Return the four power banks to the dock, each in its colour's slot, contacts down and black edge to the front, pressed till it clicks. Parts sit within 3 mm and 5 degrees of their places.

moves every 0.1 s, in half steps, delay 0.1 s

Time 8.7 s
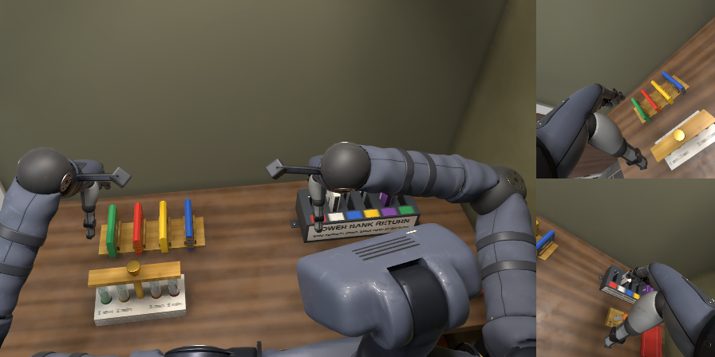C546 R530686414500600500499500600096t515488623i521606624m504606625r487607622l472604602e605665404 L429688409500600500501500400096t515512623i521394624m504394625r487393622l472396602e402689327

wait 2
Li501500500r500511501l500502501
Li502500500m501500500r500542494l502524507
Lm502500500r502564467l506554496
Li502500500r503552448l507562468
Lr502525453l504539454
Lr501504475l502513462
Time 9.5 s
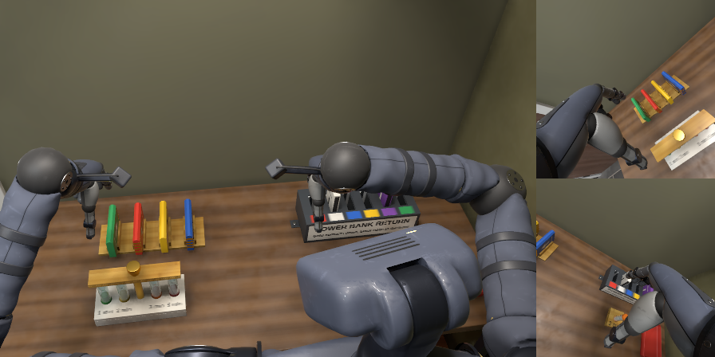C546 R530686414500600500499500600096t515488623i521606624m504606625r487607622l472604602e605665404 L429688409500600500501500400096t515512623i523395624m506394625r489456592l477449599e402689327

Ll500499483
Lr500500498
Lr500500498l501500498
Ri501500500r500489501l500498501
Ri502500500m501500500r500458494l502476507
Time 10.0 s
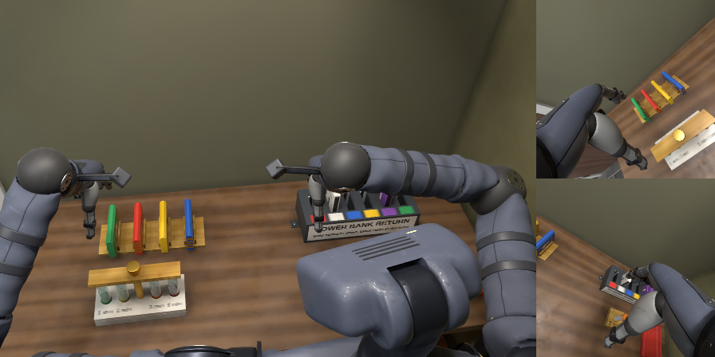C546 R530686414500600500499500600096t515488623i521606624m504606625r487605622l472604602e605665404 L429688409500600500501500400096t515512623i524395624m506394625r490460566l479461560e402689327

Rm502500500r502436467l506446496
Rr503448447l507438468
Ri501500500r502476454l504461454
Rr501496475l502487462
Rr500500493l500501485
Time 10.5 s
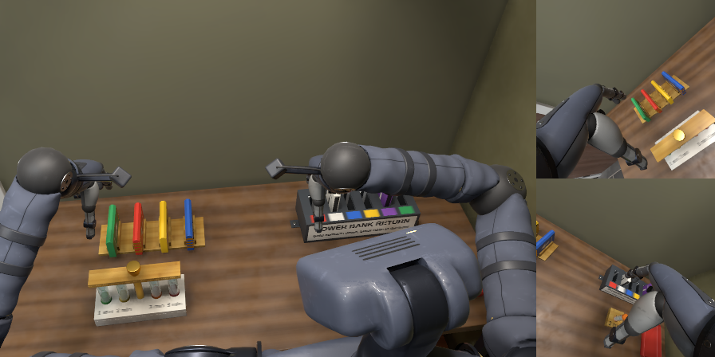C546 R530686414500600500499500600096t515488623i523605624m506606625r490540571l478538570e605665404 L429688409500600500501500400096t515512623i524395624m506394625r490460566l479461560e402689327

Rl501500495
Rr500500498 B500500494
B500500480
R502500501l500500498 L502500501 B500500464
R506500502 B500500457
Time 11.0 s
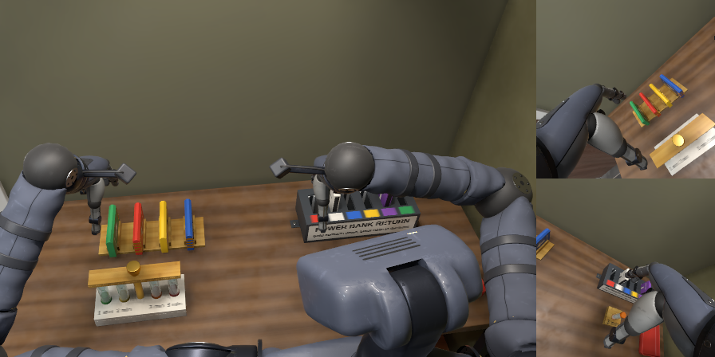C546 R534686414500600500502500600096t515488623i524605624m506606625r490540566l479539561e608665402 L433688413500600500498500400096t515512623i524395624m506394625r490460566l479461560e403689331

Rl500500499 L506498502 B500500464
B500500481
R495500497 L495500497
hold
hold
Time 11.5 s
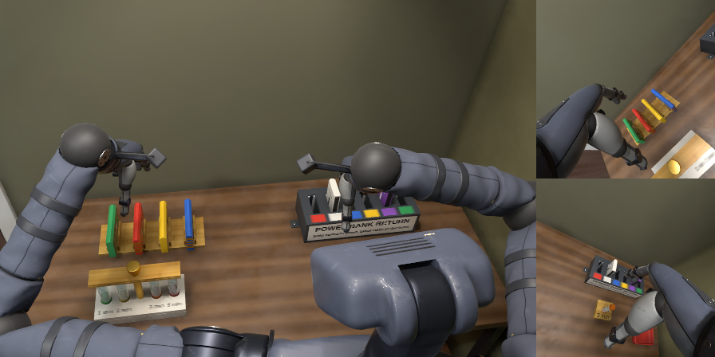C546 R544686414500600500511500599096t515488623i524605624m506606625r490540566l479539559e617665395 L443688421500600500489500401096t515512623i524395624m506394625r490460566l479461560e406689344

hold
hold
hold
hold
R497498505502494500500t500502501i500496501m500498500 L501510506500508500500t500498501i500504501m500502500
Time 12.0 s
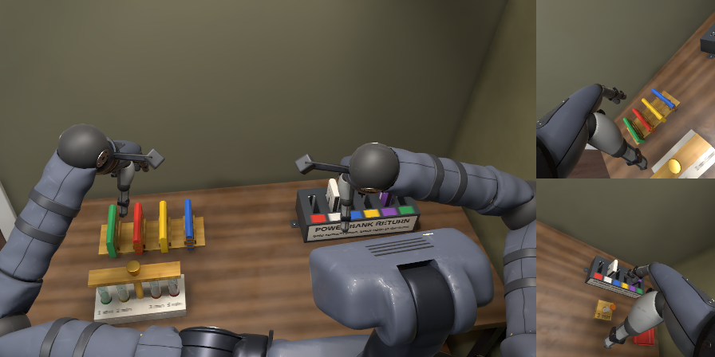C546 R544686414500600500511500599096t515488623i524605624m506606625r490540566l479539559e617665395 L443688421500600500489500401096t515512623i524395624m506394625r490460566l479461560e406689344

R495494513506488501500t500510501i500492501m500489500e518486494 L503522515500520500500t500490501i500514501m500511500
R492490525511476505500t500511501m500488500e532472487 L506538528500538500500t500489501i500514501m500512500
R486486534517464506500t500507501i500495500m500495500e538482486 L508552539500552500500t500487501i500511500m500512500
R483484541521460507500t500504500i500495500m500496500e537504490 L509558543500556500500t500488500i500510500m500512500
R482484545521458509500t500509501i500495501m500496500r500501499e535520491 L507560544500558500500t500487500i500511500m500512500
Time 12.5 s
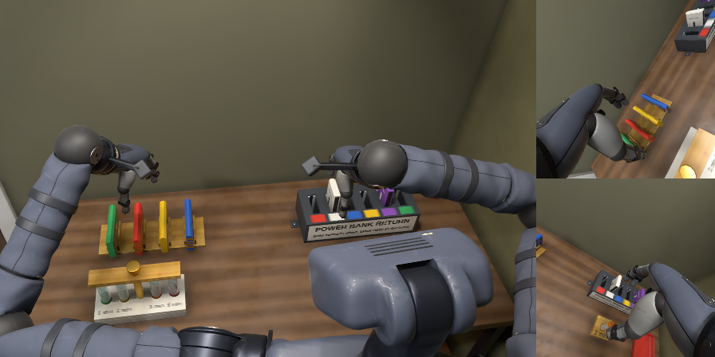C546 R541684421496599510490490599083t515498624i524597625m506596625r490540566l479539559e622662393 L444698428500600499458499409076t515499625i524410626m506407625r490460566l479461560e407691345

R481484547523454509500t500501500i500499500m500499500r500501500 L504562546502560498500t500488500i500511500m500512500
R481484551523452509500t500514501i500493501m500493500r500501498l500501499 L507564551502562498500t500488500i500510500m500512500
R479482551523452509500t500497499i500500499m501500500r500500501l501500500 L509566553500564500500t500491500i500505500m500505500
R479484551523450509500 L509564553500564500500t500498500i500504500m500505500
R479482551525450510500m500503500l500500501 L510564549502562500500t500498500m500503500
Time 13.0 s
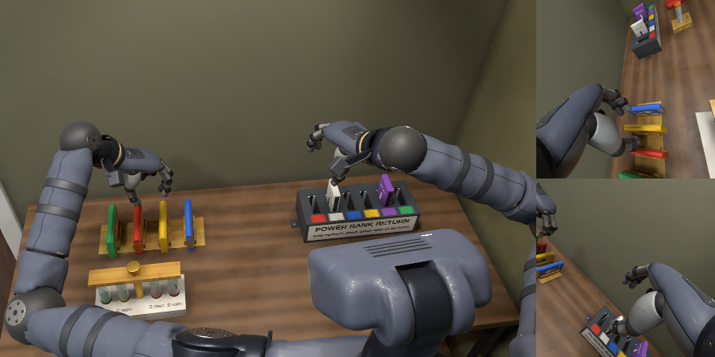C546 R535679434482595524451470582070t515506625i524591626m506591625r490540565l479539559e630669391 L446715441500600499415500447043t515482625i524424626m506423625r490460566l479461560e413700359

R481484551525452510500 L509564543502558500500t500496499i500504499m500504499l500500499
R483484548523456509500t500499500 L505566532502546502500t500499500i500501500m500501500l500500499
R484486544521458509500 L503566521502530502500t500499500l500499500
R487488532517468508500 L502552511502514500500l500500501
R491492521511480505500e495508503 L502534502500504500500
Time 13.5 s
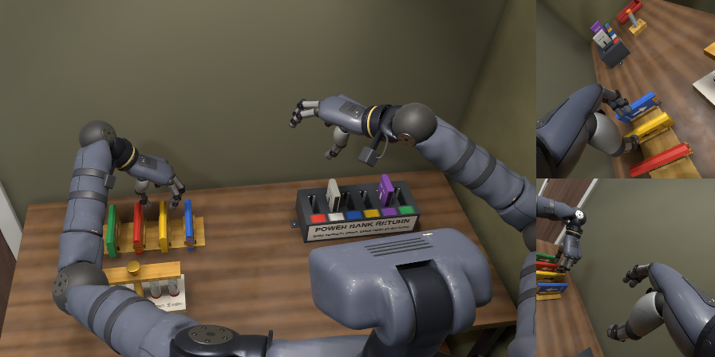C546 R529674448462587532426451545078t515500624i524593625m506593625r490540566l478539560e630679392 L448734451500600500401500486039t515481624i524426626m506426625r490460566l479461560e426707377

R496496509505490503500 L500516498
L500504498
hold
R500500500
L500500500
L500506500
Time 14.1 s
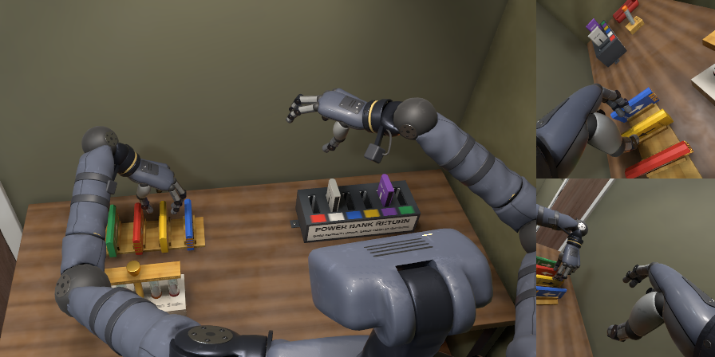C546 R528674450459586532424449541078t515500624i524593625m506593625r490540566l478539560e630679392 L448736451500600500401500487039t515481624i524426626m506426625r490460566l479461560e427708376

L500514500
L500528500
L500540500t500497500i500503500m500503500
L500542500t500496500m500502500l500500499
L500540500500498500500t501485497i499508498m500507498r500499498l500500498
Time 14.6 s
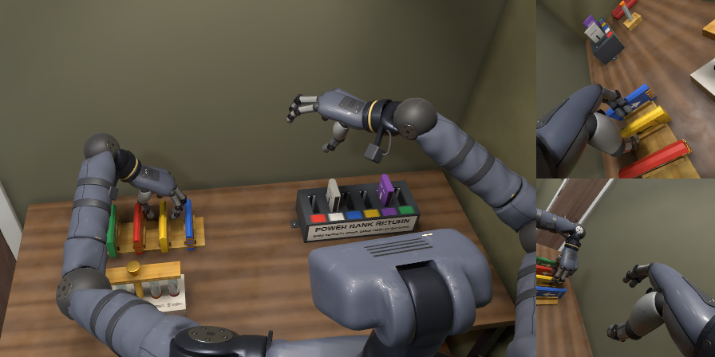C546 R528674450459586532424449541078t515500624i524593625m506593625r490540566l478539560e630679392 L448743451500600500401500486037t515479624i524428626m506427625r490460566l479461560e427711375

L500528500t500495500i500506500m500505500r500499500l501500500
L500516500t500490500i500512500m500511500
L502508500t499494501m500510501l500500501
L502504500t500497499i500502499m500502499
Lt502483494i498508497m500507497r500500498l500500498
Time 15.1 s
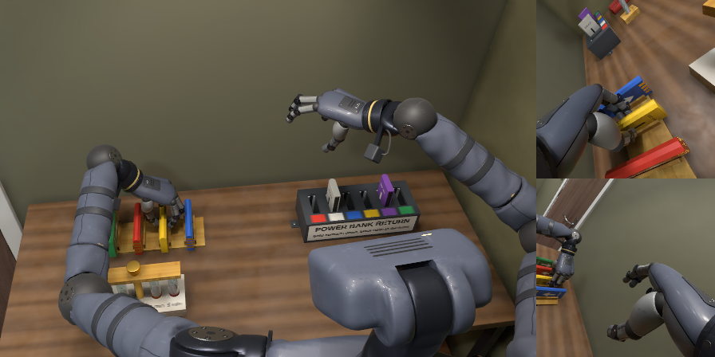C546 R528674450459586532424449541078t515500624i524593625m506593625r490540566l478539560e630679392 L448749451500600500401500486013t515468624i524440626m506439625r490459566l479461560e428713375

L500502500t504469485i497515493m500512492r500500497l501500497
Lt505465482i497519492m499517492
Lt504467483r500500497l501499497
Lt504467483i497520492m499517492r500500497
R499502496500504500500 L502488500l500500498
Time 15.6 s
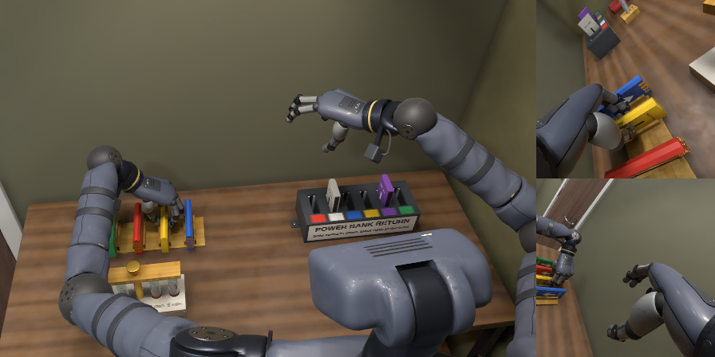C546 R528674450459586532424449541078t515500624i524593625m506593625r490540566l478539560e630679392 L448749451500600500401500486010t515464623i523440625m505439624r490460563l479461557e428713375

R496504489501506504500 L502472500r500500497l500500498
R491508475502514509500 L502446498
R488516462501522513500 L505422495r500499497l500499498
R484520451502528517500 L526410493491496502500
R480526444503532521500 L554414489481492502500e512470531
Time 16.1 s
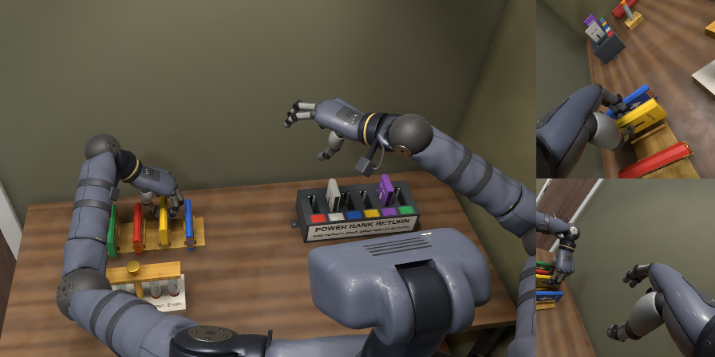C546 R526676445458583537432444548078t515500624i524593625m506593625r490540566l478539560e632682391 L448738451500600500401500486010t515464623i523440625m507439624r490459559l479460553e427709376

R476526441505536524500 L583424486471490502500r500499498l500499498e515464534
R477524439505536526500 L601432479465488500500e517460536
R475522437505536526500 L608438477461486502500e520458537
R473522437505538524500 L608438477461484502500r499499499e526458541
R474522443503536521500 L606440476461484502500e532460540
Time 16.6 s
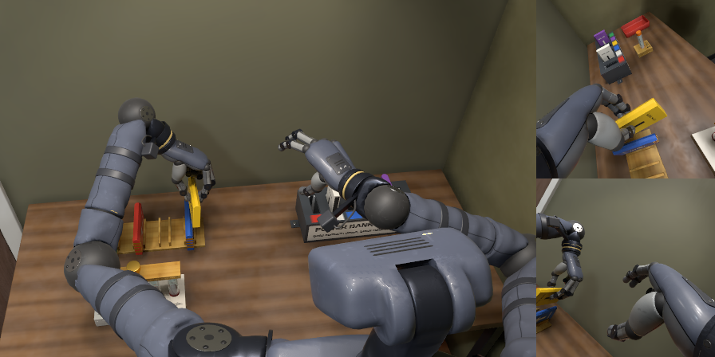C546 R520682430455571554464431562078t515500624i524593625m506593625r490540566l478539560e624698392 L470718445500596473403493477010t515464623i523440625m507440624r490458556l478459551e431700385

R475524454504532519500 L604442474461484502500e536466539
R480522469503524515500 L602444475463484502500e539468537
R483518482502516509500 L599448479465486500500e543476536
R489512495501510504500 L577458484471488500500
R493508503 L550474488482492500500
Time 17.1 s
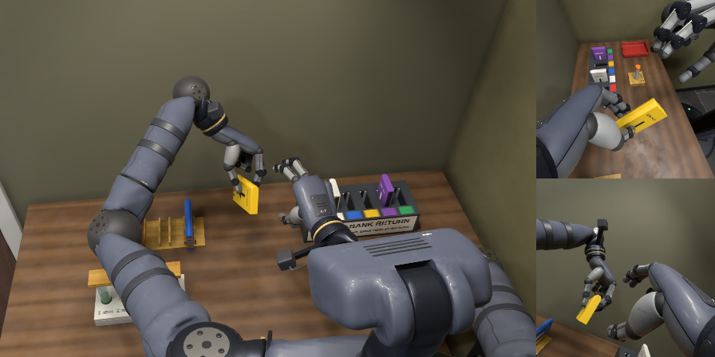C546 R514687419460562567493425566078t515500624i524593625m506593625r490540566l478539560e607709392 L499702438504581441407481468009t515464623i523440625m507440624r490458556l478459551e441690396

L524486493490496500500
R498502502
hold
L500500500
hold
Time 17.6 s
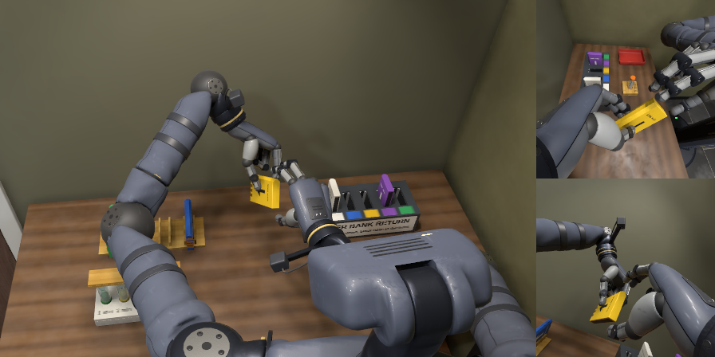C546 R513688420460562568495425566078t515500624i524593625m506593625r490540566l478539560e605710392 L506698436506575434408478467009t515464623i523440625m507440624r490458556l478459551e445690398

R497508503500504502500
R492518510501508504500t500503500i500497500m500498500
R488522518501508504500t500506501i500496501r500500499
R487520520t500503500i500497500r500500499
R492514517t500509500i500490500m500491500r500499500
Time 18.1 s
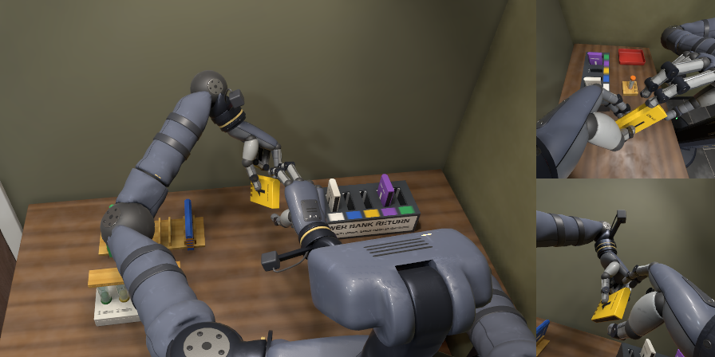C546 R512692423462561570499425566072t515504625i524590625m506592625r490540566l478539560e603712391 L506698436506575434408478467009t515464623i523440625m507440624r490458556l478459551e445690398

R496510509t500510500i500489500m500488500r500500501
R499504504t500511500i500488500m500488500
Rt500504500i500495500m500495500 Lm499517490r500499500
R500500500t500499500i500499500m500499500
Rt500513498i499494499m500494498r500500498l501500499
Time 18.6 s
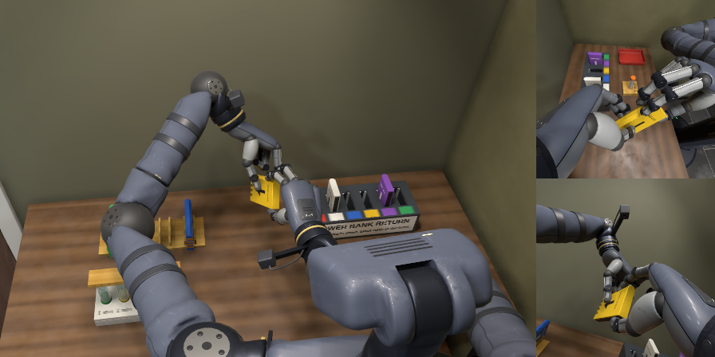C546 R511694425462561570499424566053t515512625i524579625m506580626r490540567l478539560e603713391 L506699436506575434408478467009t516465623i523440625m509440624r490457556l478459551e445690398

Rt502530493i499486497m500486496r500500497l501500497 Lt503471487i498516493m496515492
Rt504542487i498479496m500480494 Lt501487496i499507498m498506498
Rt503538489i498480496m500482495r500500497 L502498502t499500500i499499500m500499500
Rt503536490i497479496m500481495r500500497l501500497 Lt500501500i499498500m501498500
Rt503531492i497482497m500483496 L500498502t500502500i499497500m501497500
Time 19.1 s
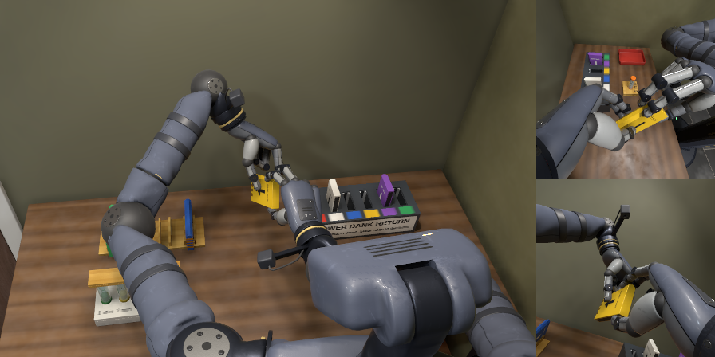C546 R511694425462561570499425566047t515516624i525578625m506579625r490540562l479539557e603713391 L506698436506575434408478467014t516467624i523438625m509438624r490457556l478459551e445690399

R507494495t502525495i498485498m500486497r500500497 L498486510t500503500i500496500m501497500
R516488493498500500500t502519497i498489499m500490498r500500497l500500498 L498474520t500512500i500489500m500489500r500502503l500500502e514472511
R538488506489500494500t501513498i498492499m501493499l500500498 L490472528504502501500t500512501i500489500m499489501r500501503l500501503e510460508
R563490528478500489500t501509499i498494499m501495499r500501497l500500498e550476505 L475476531510504500500i500490500m498490501r500502507l501502506e505464505
R584498555469502485500t501508499i499495499m501496499l500501498e570468499 L451498528520506500500i500495500m497496501r500500504e487484493
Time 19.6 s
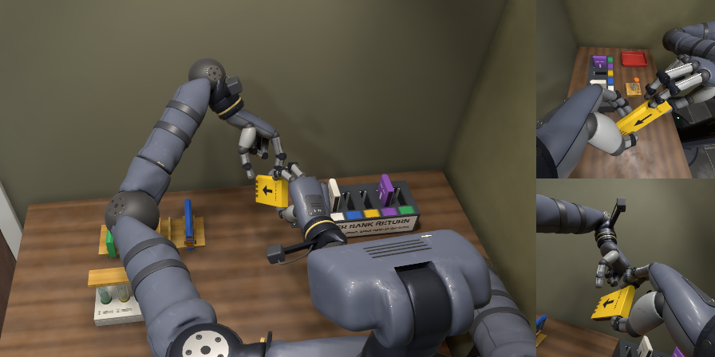C546 R516693426464566566497429570049t515514624i524578625m506578626r490540559l479540553e606712391 L504694441505576436408478467036t516477624i524426626m509426625r490458559l478459553e447684400

R596504576463502482500t501511499e577464495 L430526521531508501500t499502500i500499499m498500500l500500503e462502477
R598510583460500479500t501517498i499492499m500494499r499501499 L413546512535512500500i500502500m498502500r500500502l500500502e443516463
R600508586460500479500t501524496i498489499m500490498r499502499l500501500 L404552507537512500500l500500502
R598506585460500479500t502525495i498488498l500501499 L407558504541512501500m500501500r500500502
R598504585460502479500t502523496 L416560502543514501500r500500502
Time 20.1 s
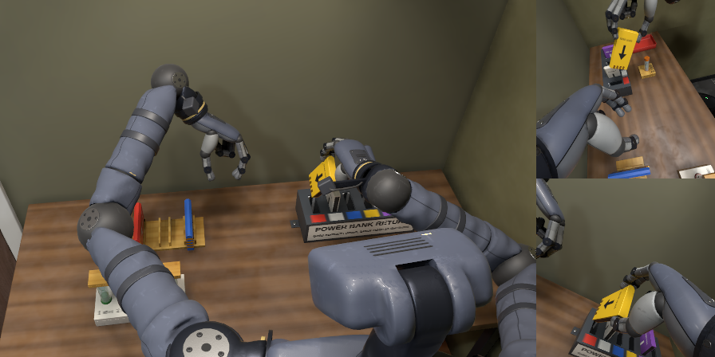C546 R546696448481592534486464592048t515514624i524577626m505578625r490542557l478541551e626700390 L480705447500594465405489471039t515480624i524426625m506426625r490459564l478461559e433686390

R598506583459502481500t501521497i498489498r500501499 L432566501547516500500l500500501
R596514583461502481500t501519497m501491498 L446572502549516501500r500501501
R579526567469500483500t501517497i498490498m501492498 L457578501547516500500r500501501
R559540548476500487500t501516498i498491499 L466578499545514500500
R533554528488502491500t501515498i498492499m501493499 L475570494533510499500
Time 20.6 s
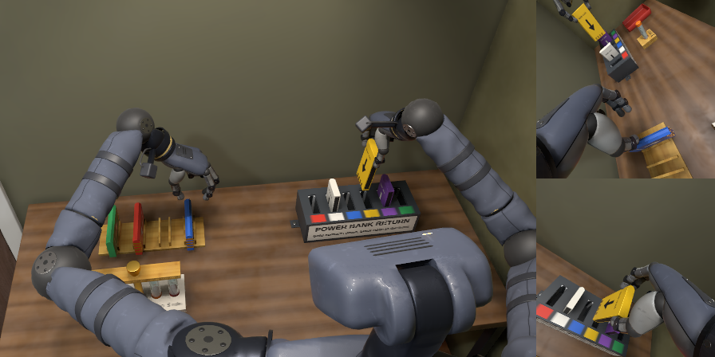C546 R568701466496600503484496599048t515514624i524577625m506578625r490543556l478541551e627691392 L466723449497600504402498482039t515480624i524426625m507426625r490460566l478461560e421693376

R510564510497502497500 L485562493518506500500
R502556500t501516498 L493546496508504500500
R500538500m501493498 L498530500
R500518500 L500514500
R498504500500500498500
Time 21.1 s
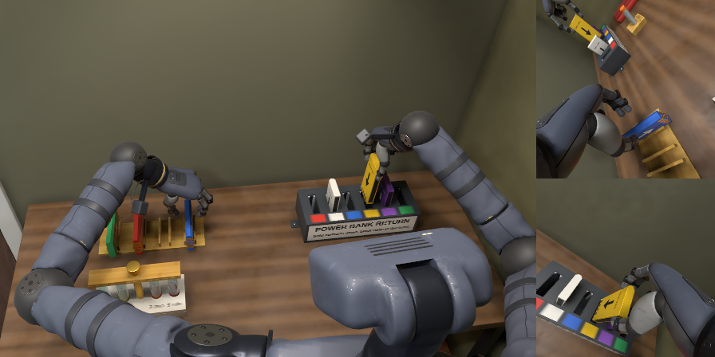C546 R571714468498600500484500599048t515514624i524577626m506578625r490543556l478541551e628697391 L463737449498599517401500486039t515480624i524426625m507426625r490460566l478461560e416697366

hold
hold
hold
hold
R502502500498500498500 L500512500
R502506500 L500526498t500496500i500504500m500504500
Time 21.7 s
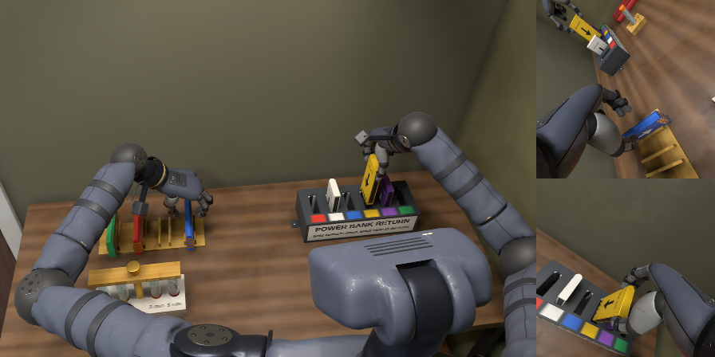C546 R571714468499600500484500599048t515514624i524577626m506578625r490543556l478541551e627696391 L463737449498599517401500486039t515480624i524426625m507426625r490460566l478461560e416697366

R500514500500502498500 L500542498t501495500i500503500m500502500
R500520500 L500550498t501484497i499508499m499507498r500500498l501500498
R502522500500500500500e505506497 L500542498t500495500i500506500m500506500r500500501l501500500
R502524500e505506495 L500526498t500491500i500512500m500511500r500500501
R502532500e503514495 L500514500t499494501i501510500m500510501r500500501
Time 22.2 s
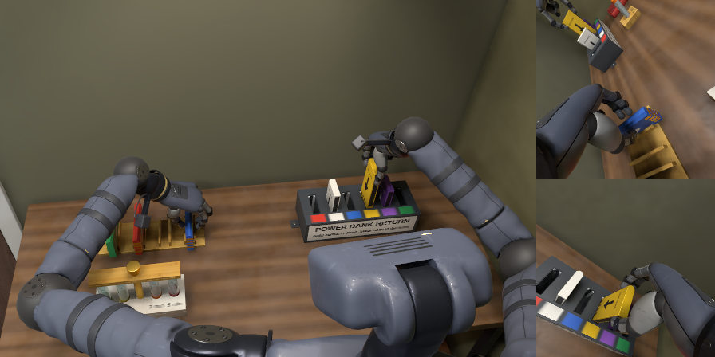C546 R571718468501600499485501599048t515514624i524577626m506578625r490543556l478541551e627698391 L463747448498599517401500486022t516469623i523433625m506432624r490460565l479461559e416700365

R500542500e503522495 Lt500495499i500503499m500503499
R500544500 Lt502482493i499507496m499506496r500500497l500500498
R498542500 L500500500500500502500t504468484i497513494m499511493
R498536500 Lt505467483i497516493m499515492r500500497l500500497
R498530500 Lt505467483i497519492m499517492r500500497
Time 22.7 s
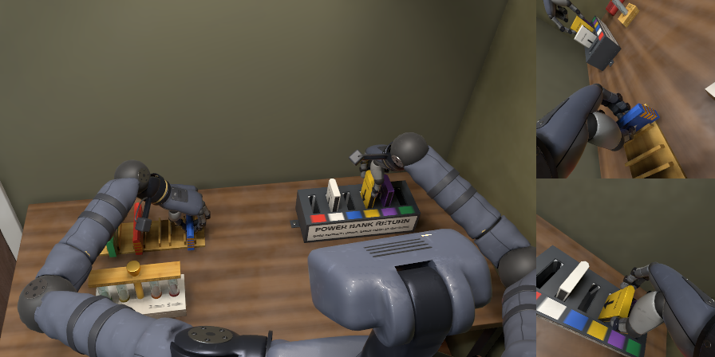C546 R571730469501600499485501599048t515514624i524577626m506578625r490543556l478541551e628704389 L463749448497599517401500486010t515464623i523439624m506439624r490460564l479461558e416701365

R500520500 Li497520492m500518492r500500497l501500498
R500514500 Lr500500497l501499498
Rt501519497i498491499m501493499 Lr500500497l500499498
Rt501520497i498490499
R502506500 Lr500499497l500500498
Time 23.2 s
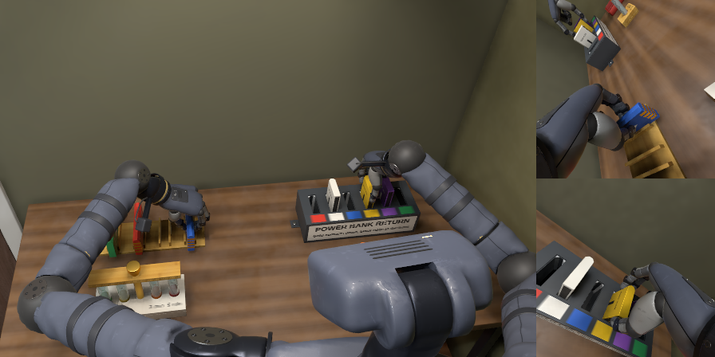C546 R570733468501600500485500599048t515514624i524577625m506577625r490543556l478541551e628705388 L463749448497598517401500486010t516464623i522440624m509440624r490460560l479460554e416701365

R500498500i498490498m501492498
R500496500 Lt503466482l500499498
R500494500t501518497i498490498m501492498
Lr500499499l500499499
Rt502520497
hold
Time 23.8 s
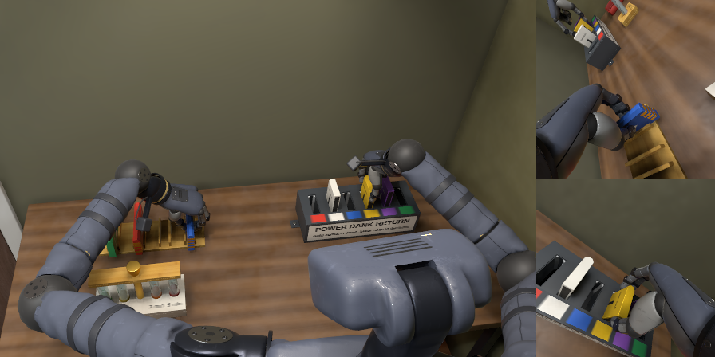C546 R571732468501600499485501599048t516514624i524577625m506577625r490543556l478541551e628705388 L463749448497599517401499486010t516464623i522440624m509440624r490458557l478458552e416701365

Lm496517491r499499499l500500499
Rt501515498i498493499m501494499 L500498498
R500496500t500505500i499498500m500498500 L500488498
Rt500499500i500501500m500501500 L502472500
R500500498t500498500i500502500m500502500 L502446498
R500500498t500497500i500503500m500504500 L505426497502502498500
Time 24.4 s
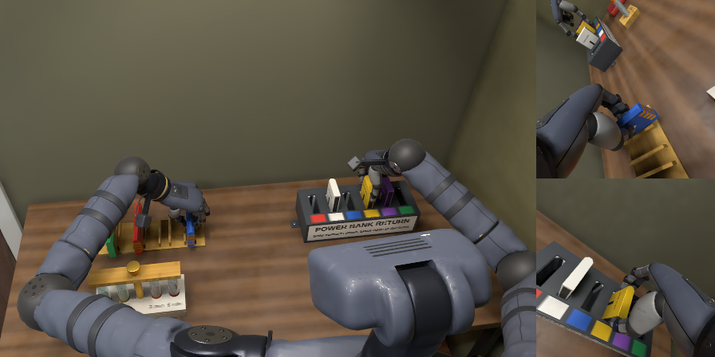C546 R570732469501600499485501599051t515512625i524578626m506578625r490543556l478541551e628705388 L463745448497599517401499486010t515464623i521439625m505440624r490458556l478458551e416700366

R500488498t500497500i500504500m500504500 L512420492507510495500
R500470498500498500500t500490500i500514500m500513500r500498504l500500503 L519424490514520491500
R494446490502492500500t500490500i500513500m501513500r500499504l500499503 L530434486521530486500e492484490
R484428480505482503500m501510500r500498507l501498506 L539440482528540484500
R471416465508466508500i499503500l500499503 L546444477533544481500
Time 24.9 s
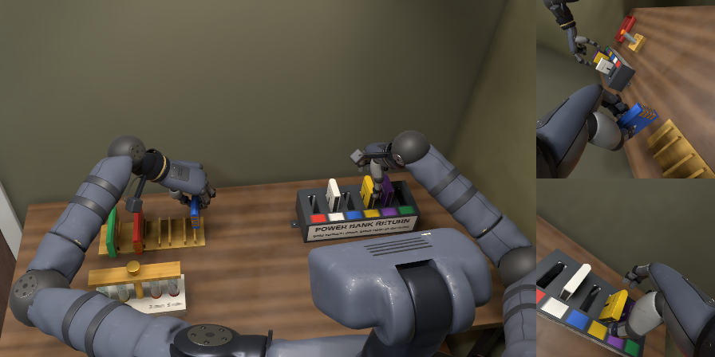C546 R569721467500600501478498598077t515501625i524593626m506593626r490541560l478540554e629701389 L470723446512594532401509509010t515464623i521439625m505440624r490458556l478459551e414695364

R459414454512452511500r500500504 L548446478533546481500
R452414450516446512500r500500502l500500502 L547448480531546480500
R447414451516442512500r500500502 L545450481531546478500
R445416451516440512500 L545450483531546478500t504467483r500499500
R441414450515442514500r500500502l500500502 L547448484531546480500
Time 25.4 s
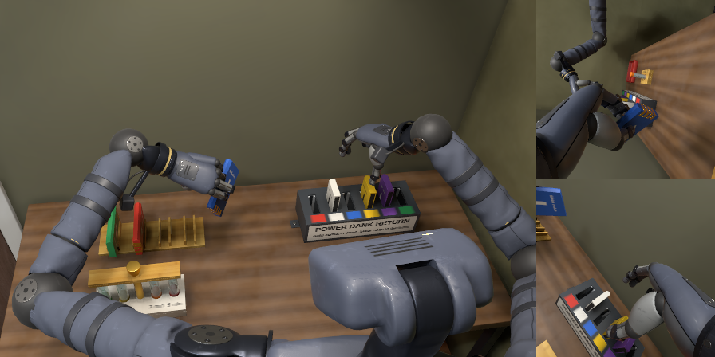C546 R555698454486598512435482574079t515500625i523593626m507594626r490541565l478540558e632697389 L484708441546576546418517554010t515464623i521439625m505440624r490457556l478458551e416698366

R441414450515442514500 L549448482533546481500
R443414451515442514500 L549448482533544481500
R447416451515442514500l501499501 L547448484531544480500e530512539
R447416453515442514500 L547448484531546480500e537508545
R449416454516442512500 L551450485533546481500e544510551
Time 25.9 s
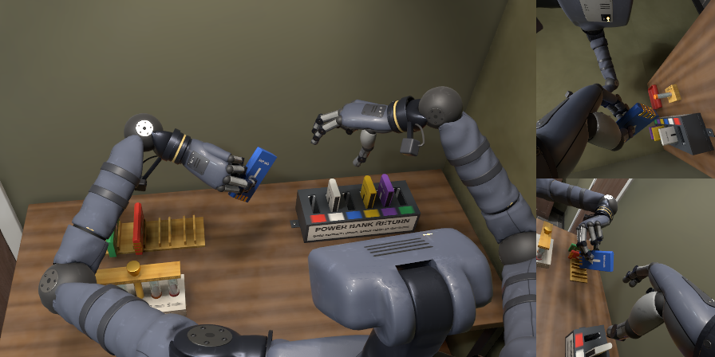C546 R539674441467593514410464525079t515500625i523593626m507594626r490541566l479539560e623690394 L499693436577551539451507587010t515464623i521439625m505440624r490457556l478459551e424702377

R448418456516444512500 L552450487533546481500e551508554
R453436463514452511500 L550450488531544482500e555502555
R461458471510462508500 L545454490526538483500e552496550
R475482482505478505500 L534466493520528486500t503467483
R486498491502490502500 L521478497512518490500
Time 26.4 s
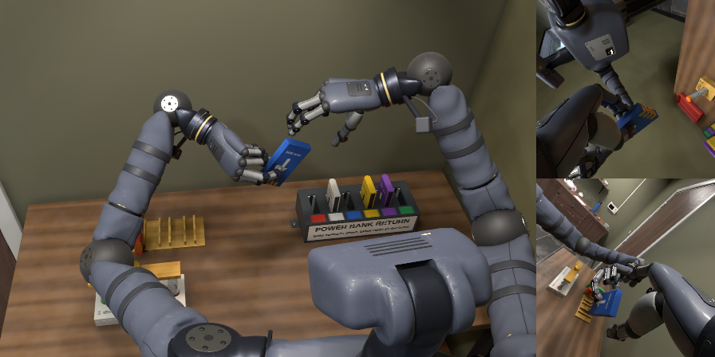C546 R528660432455589509411457486079t515500625i523593626m507594626r490541566l479539560e612683397 L511681432593531519484489598010t515464623i521439625m505440624r490457556l478459551e436703388

L511488498507508495500
hold
hold
R500500500
R500502500
R494514501500494500500
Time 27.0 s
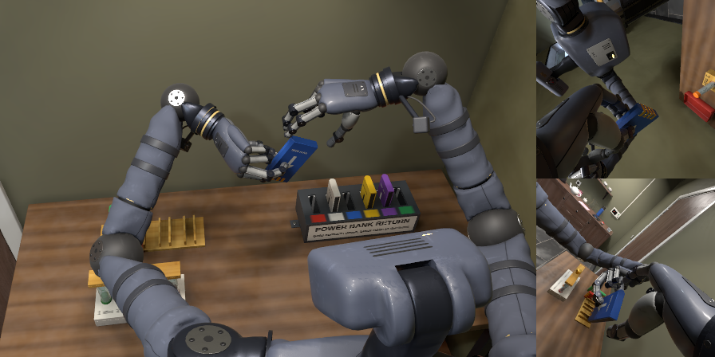C546 R526660431454589508412456484079t515500625i523593626m507594626r490541566l479539560e610684397 L513679432595527515489485598010t514464623i521439625m505440624r490457556l478459551e439702391

R489524502500490498500t500503500i500497500m500497500
R485528501500492498500t500505501i500499500r500500499l500500499
R487528501t500516500i500493500m500492499r500500497l500500498
R492520500t500505500i500495500m500494500r500499500l500501500 Lt502467483
R496510499t500507499i500490500m500488500r500500501l500500501
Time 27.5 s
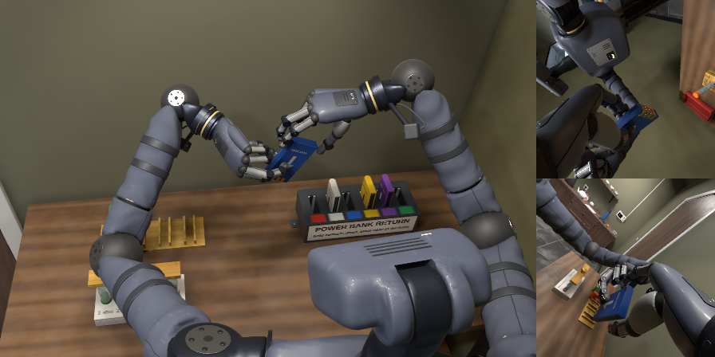C546 R523667432455589506412457479061t515511625i523588626m507587625r490540565l479539559e607687397 L513679432595527515489485598010t514464623i521439625m505440624r490457556l478459551e439702391

Rt500507499i500490499m500489500l500500501
Ri500490500m500495500
Rt500498500i500495500m500501500
Rt500513498i500494499m500493498r500500498l500500499
Rt502529494i499487498m499484496r500500497l500500497 Lt501475489i500515495m500513494
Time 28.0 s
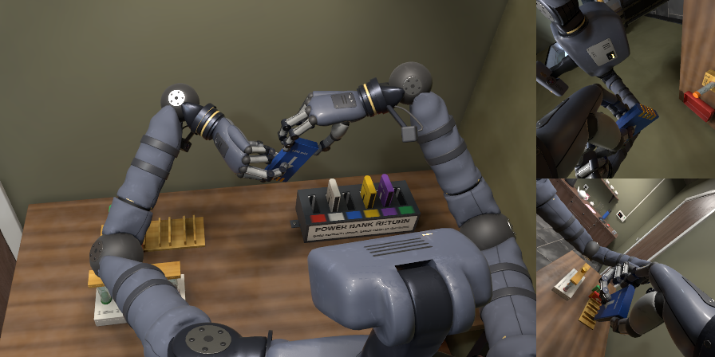C546 R523667432455589506412457479052t515513624i524579626m506580625r490540566l479539560e607687397 L513679432595527515489485598010t514464623i521439625m505440624r490457556l478459551e439702391

Rt504543487i498481496m499478493l501500497 L498498500t500491497i500505498m500505498
Rt504539488m499480494r500500497 L496498499t500501500i500499500m500499500
Rt503537489i498480496m500480494r500500497l501501497 L494498499t500502500i499498500m500498500
Rt502531492i498482497m501482495 L488496499t500502500i499497500m500497500
R506492499t501525495i498485498m501485497r500500497 L466492497500500502500t500503500i499496500m500496500
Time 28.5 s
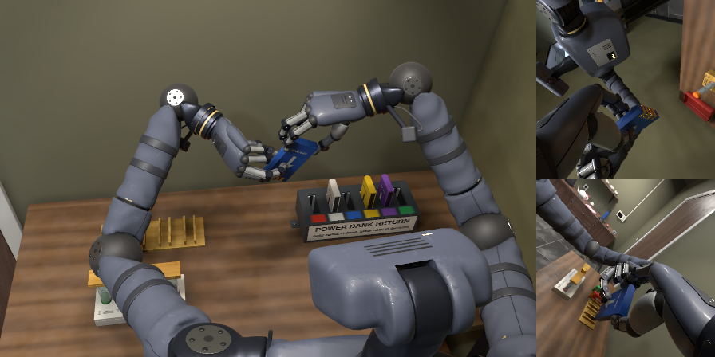C546 R523667432455589506412457479047t516516624i525578625m505578625r490540561l479540555e607688397 L511679432595527515489485598015t514467623i521437625m505437625r490457556l478459551e439702391

R512488503498504500500t501519497i498489499m501489498r500500497l500500498 L444492494497496503500t501512500i500487500m501488500r500502503l500501504
R523492509495518497500t500514498i498492499m501491499l500500498 L428502494489486506500t501512501i502488500m501488500r500501503l500501503e453490463
R533502519491532494500t500511499i498494500m501493499r500501497l500500498 L420518499481474512500i502493500m501493500r500502507l501502506
R540520531488544491500t500508499i498496499m501495499l500501498e551500491 L423536505474462517500i502500500r500500504l501500503
R542536540486554489500 L428548511467454519500m501501500r500501503l500500503
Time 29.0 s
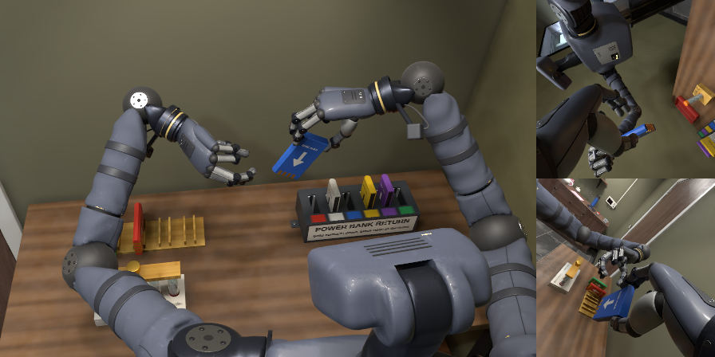C546 R529667435459591509409459497049t515514625i524578626m506577626r490541558l479540552e612687397 L494681432590535525475494597039t514479624i523425625m506425625r490459561l478460556e430700384

R544544542486558489500t501514498i498495499m500494498r499501499 L428554513464452523500r500500502l500500502
R544546542486558489500t501519497i498492499m500491498r499502499l500501500 L425556514464450523500r500500502
R542544542484558488500t502525496i498489499m500489497 L423556514465450521500r500500502
R542542542484560488500t502525495i498488498m501488497l500501500 L423554514465450521500t500501500r500500502l501500501
R541542544486560489500 L427554515464450523500i500499500
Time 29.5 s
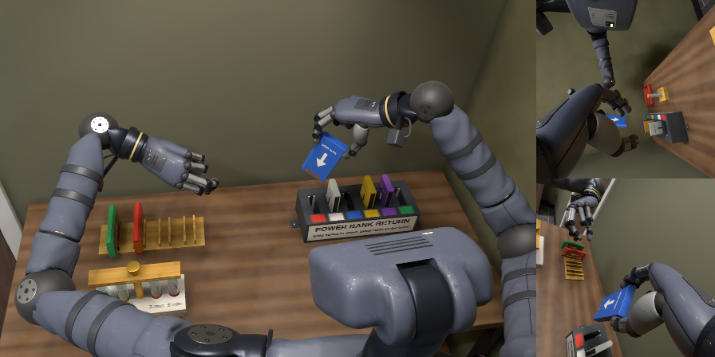C546 R541680447476596513418473550048t516514624i524578625m505577625r490543556l478542551e624688394 L473697437563563545434514573038t515480624i523427625m506426625r490459564l478460558e416697366

R541544544486558489500t501522496i498489498 L429556517464450523500r500501501
R543544544485558486500 L429554517464450523500l500501501
R543544546485560486500t501520497i498490499m501489498 L428554519466450523500
R541542546486558489500t501519497m501490498 L428554521466450523500
R538544543486554489500i498491499 L428556519465452521500
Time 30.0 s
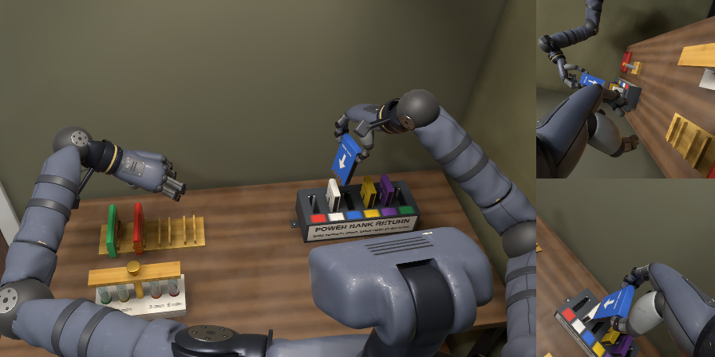C546 R553692459493599507456490590048t516514624i524578625m506577626r490543556l478542551e625686393 L451713441526588540405515529040t514480624i523426625m506426625r490460566l479461560e411692358

R531552534488544489500t500518498m501491498 L430556519467452521500e501494506
R521558523493530492500t500517498i498491499 L436558519469456520500e504498511
R512564513497516497500t500516498i498492499 L452560512478468516500
R505564505e507526495 L472560506485480511500
R502550500m501492498 L487548501
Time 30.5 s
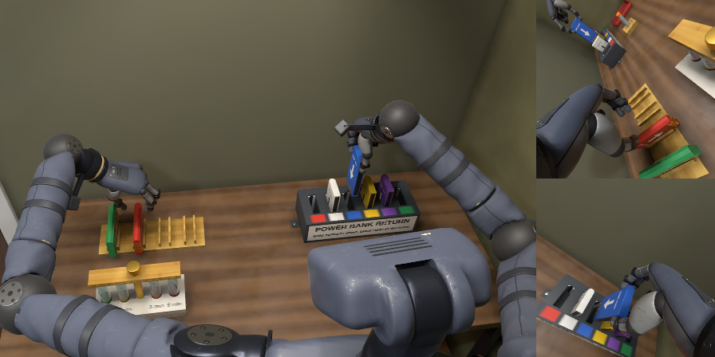C546 R560709466500600500485500599049t515514625i524578626m506577626r490543556l478542551e622690394 L433731445498598517401500488040t514480624i523426625m506426625r490460566l479461560e412693360

R500530498 L496530499500496502500
R498512498 L500514500
hold
hold
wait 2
L500498498
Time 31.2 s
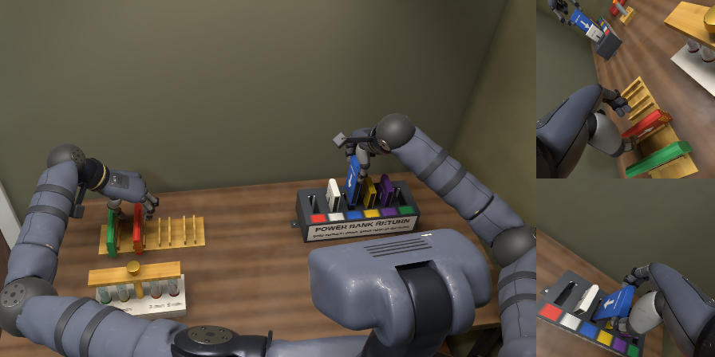C546 R560714466500600500484500599049t515514625i524578626m506578626r490543556l478542551e623692393 L433736445497598517401500486040t514480624i523426625m506426625r490460566l479461560e412694359

hold
hold
L502498500
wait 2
R500504500498502498500 L501508496
R500510500497502497500 L499520496
